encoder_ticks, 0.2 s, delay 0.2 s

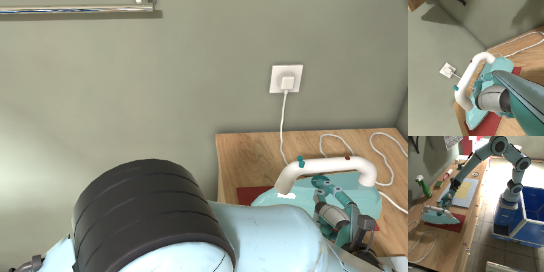R joints -18 8 41 87 91 67 -41, 754 432 96, -62 76 -18, 78 59 -21, 0, tips 39 93 112, 34 127 146, 6 48 76, -12 45 70, -26 44 65. Camera 515 -120 680, 5 80 -60, 100 -6 0
1841,2144,2514,3034,3079,2815,1586,0,39,93,112,34,127,146,6,48,76,-12,45,70,-26,44,65

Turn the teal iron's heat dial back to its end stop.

1842,2150,2511,3030,3073,2809,1598,0,40,93,113,29,135,143,6,48,76,-12,45,70,-26,45,66
